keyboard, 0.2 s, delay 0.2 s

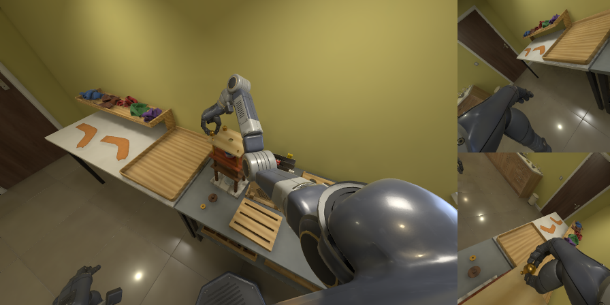R -78 439 560, 0 100 1, -100 0 7, 16, tips 16 29 124, 24 61 126, 7 60 125, -10 43 56, -22 42 51. L -380 606 27, -9 99 10, 67 13 -73, 96, tips 15 12 123, 21 -106 124, 4 -106 125, -13 -107 122, -28 -104 102. Base. Head -26 46. Camera 860, 0 72 70, 100 0 0

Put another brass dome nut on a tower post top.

R> f5 k1 x15
